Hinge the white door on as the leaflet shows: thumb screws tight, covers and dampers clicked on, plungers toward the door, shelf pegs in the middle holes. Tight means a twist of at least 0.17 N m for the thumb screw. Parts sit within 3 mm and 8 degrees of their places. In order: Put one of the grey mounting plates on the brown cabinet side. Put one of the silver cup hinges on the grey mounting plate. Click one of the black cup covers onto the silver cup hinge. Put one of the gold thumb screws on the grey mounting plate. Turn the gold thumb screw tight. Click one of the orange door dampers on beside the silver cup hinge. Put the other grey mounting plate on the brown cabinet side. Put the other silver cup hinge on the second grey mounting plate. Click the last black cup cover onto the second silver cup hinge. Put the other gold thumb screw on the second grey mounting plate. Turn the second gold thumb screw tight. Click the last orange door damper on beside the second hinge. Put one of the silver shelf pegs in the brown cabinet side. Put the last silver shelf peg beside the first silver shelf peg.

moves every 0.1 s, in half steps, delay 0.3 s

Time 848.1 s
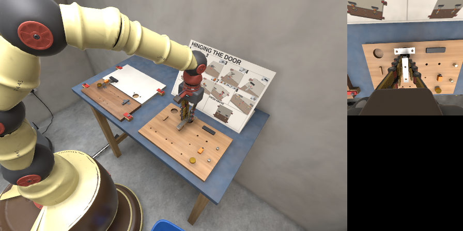C549 R521645375501600499578499438017e438532331

R485476508
R467472517
R449478528
R429484540
R414490548
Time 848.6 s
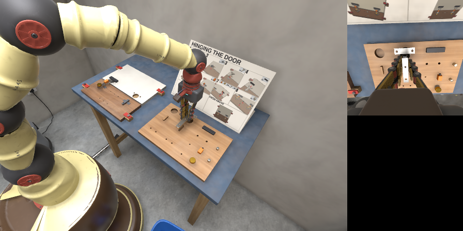C549 R520643375501600499578499438017e437531331

R404494554
R400496557
R398496558
R396498557
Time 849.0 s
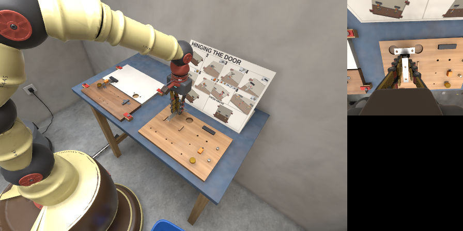C549 R507640383502600499578498438017e429528331

R396498557
R398496556
R398496556
R400496557
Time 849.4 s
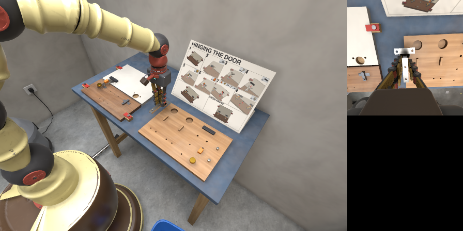C549 R487640395502600499578498438017e419525332

R404500554
R412506548
R429516539
R449524528
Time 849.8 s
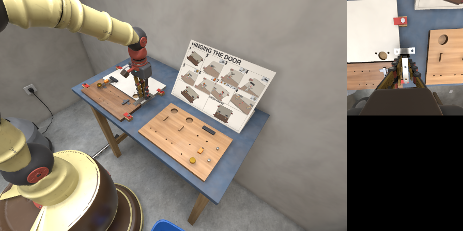C549 R466640406502600499578497438017e412524333

R472526516
R487522507
R498512499
hold
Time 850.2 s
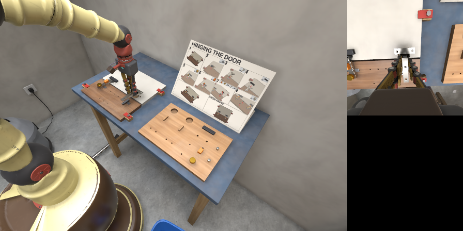C549 R451643415502600499578498438017e408525336

R501496498
hold
hold
hold
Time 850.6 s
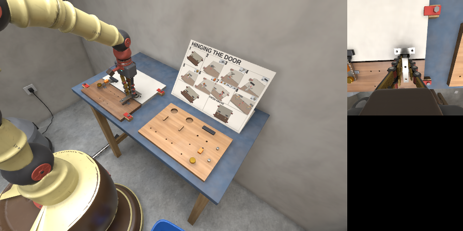C549 R450647416501600499578499438017e409526338

hold
R502496494
hold
hold
hold
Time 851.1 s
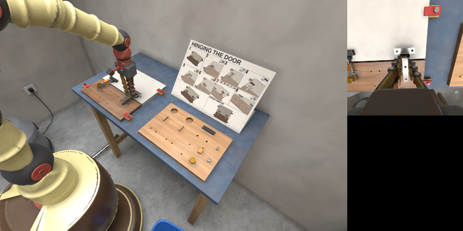C549 R450647416501600499578499438017e409526338

hold
R501498498
R501500498
R501500498
R501500498
R501502498
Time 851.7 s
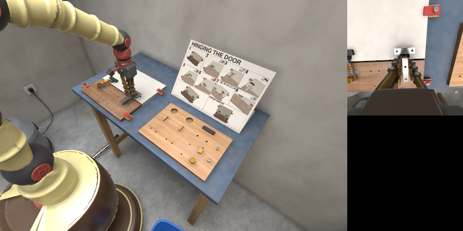C549 R450647416501600499578499438017e409526338

R501504498
R501504498
R501506498
R501506498
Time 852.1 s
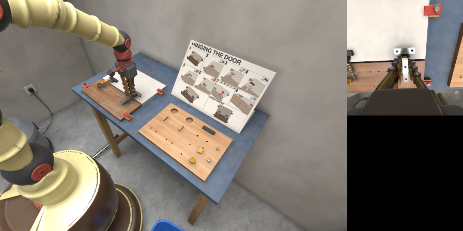C549 R450648416501600499578499438017e409526338

R499506497
R499506496
R499506496
R501508496
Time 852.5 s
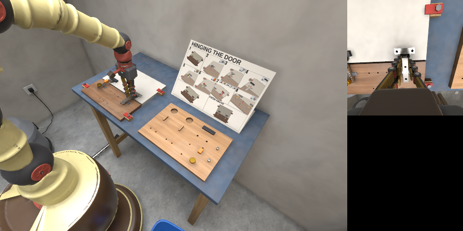C549 R450650416501600499578499438017e409526339

R501508498
R501496498
hold
hold
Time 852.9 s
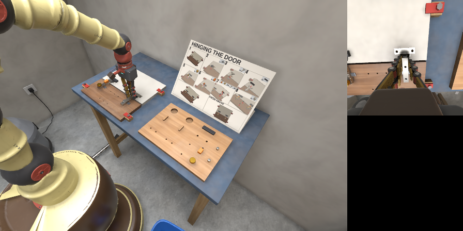C549 R450651416501600499578499438017e410527340

hold
hold
hold
R499498496501500498515
R499498496501500498512
